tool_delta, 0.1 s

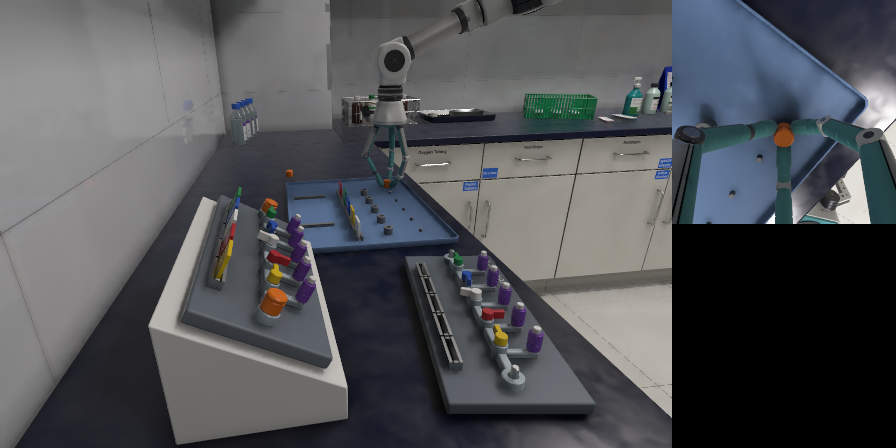R 126 305 1017, 0 100 0, 98 0 22, 16, tips 0 -14 199, 12 7 200, -12 7 200. Base. Camera 326, -1 38 92, 100 2 0

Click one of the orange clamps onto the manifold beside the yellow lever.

R500500477500500500485t500514494i481489491m519490491
